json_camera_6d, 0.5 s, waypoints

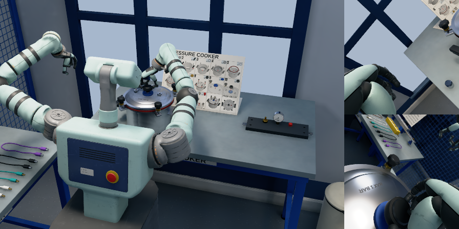R -116 -123 1891, 1 85 52, -100 3 -2, 27, tips 14 12 91, 13 68 92, 6 36 62. L -467 -201 1843, 1 86 51, -29 49 -82, 37, tips 13 -5 95, 13 -73 96, 6 -36 62. Base. Camera 1924, -1 -85 -52
{"right": {"position": [-0.116, -0.123, 1.891], "rotation": [0.032, 0.521, -0.853, -0.999, 0.025, -0.023], "gripper": 0.027, "thumb": [0.014, 0.012, 0.091], "index": [0.013, 0.068, 0.092], "middle": [0.006, 0.036, 0.062]}, "left": {"position": [-0.467, -0.201, 1.843], "rotation": [0.956, 0.143, -0.256, -0.292, 0.492, -0.820], "gripper": 0.037, "thumb": [0.013, -0.005, 0.095], "index": [0.013, -0.073, 0.096], "middle": [0.006, -0.036, 0.062]}, "base": [0.000, 0.000, 0.000]}

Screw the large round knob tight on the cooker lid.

{"right": {"position": [-0.114, -0.122, 1.890], "rotation": [-0.826, 0.306, -0.474, -0.564, -0.422, 0.710], "gripper": 0.010, "thumb": [0.014, 0.022, 0.089], "index": [0.014, 0.059, 0.089], "middle": [0.006, 0.036, 0.058]}, "left": {"position": [-0.466, -0.201, 1.843], "rotation": [0.956, 0.144, -0.255, -0.293, 0.492, -0.820], "gripper": 0.037, "thumb": [0.013, -0.004, 0.096], "index": [0.013, -0.073, 0.096], "middle": [0.006, -0.037, 0.062]}, "base": [0.000, 0.000, 0.001]}
